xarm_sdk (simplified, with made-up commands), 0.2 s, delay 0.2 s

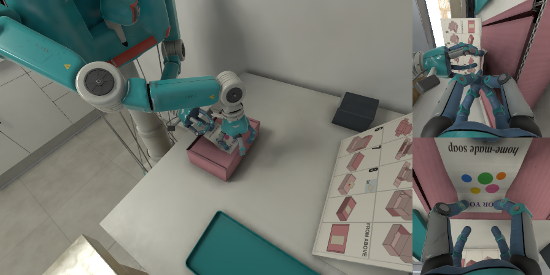R 523 0 91, 13 1 -99, 67 74 9, 61, tips 0 -38 123, 37 0 123, 0 37 123, -37 0 123. L 416 -1 105, 97 2 -26, -16 -75 -64, 0, tips 0 7 119, 6 0 119, 0 -7 119, -7 0 119. Base. Camera 720 -349 605, -45 47 -76, 80 59 -11
right.set_servo_cartesian([523.2, 0.2, 91.0, 174.8, 5.0, 137.2])
right.set_gripper_position(413)
right.move_thumb(0.0, -37.6, 123.4)
right.move_index(37.0, 0.0, 123.2)
right.move_middle(0.0, 37.0, 122.8)
right.move_ring(-37.3, 0.0, 123.1)
left.set_servo_cartesian([415.9, -1.4, 104.6, -111.9, -46.0, -72.6])
left.set_gripper_position(0)
left.move_thumb(0.0, 6.7, 118.9)
left.move_index(5.9, 0.0, 119.0)
left.move_middle(0.0, -6.5, 119.2)
left.move_ring(-6.9, 0.0, 119.3)
base.move(0.0, 0.0, 0.0)

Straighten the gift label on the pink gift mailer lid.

right.set_servo_cartesian([523.6, -0.8, 81.3, 174.2, 5.6, 136.8])
right.set_gripper_position(417)
right.move_thumb(0.0, -37.7, 124.0)
right.move_index(40.0, 0.0, 124.2)
right.move_middle(0.0, 36.5, 122.9)
right.move_ring(-37.5, 0.0, 123.1)
left.set_servo_cartesian([416.9, -0.4, 110.8, -111.9, -45.9, -72.6])
left.set_gripper_position(17)
left.move_thumb(0.0, 8.5, 119.1)
left.move_index(7.9, 0.0, 118.6)
left.move_middle(0.0, -8.4, 118.9)
left.move_ring(-8.9, 0.0, 119.3)
